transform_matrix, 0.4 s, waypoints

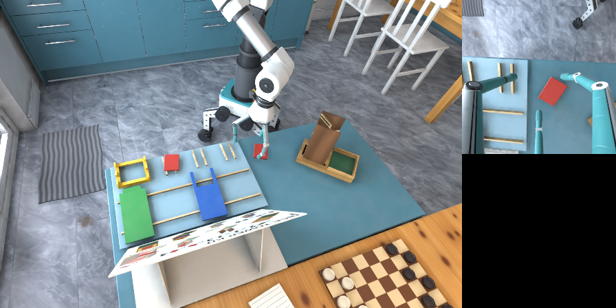R 278 -727 792, -7 -2 -100, 95 29 -7, 108, tips 0 -61 199, 52 30 200, -52 30 199. Base. Camera 435 -1396 1572, -21 59 -78, 91 41 7
matrix: -0.290 0.955 -0.067 0.278 0.957 0.289 -0.018 -0.727 0.002 -0.069 -0.998 0.792; gripper: 0.108; thumb: 0.000 -0.061 0.199; index: 0.052 0.030 0.200; middle: -0.052 0.030 0.199
base: 0.000 0.000 0.000

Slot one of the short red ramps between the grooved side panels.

matrix: -0.289 0.955 -0.066 0.279 0.957 0.289 -0.019 -0.728 0.001 -0.068 -0.998 0.790; index: 0.052 0.030 0.199; middle: -0.052 0.031 0.199
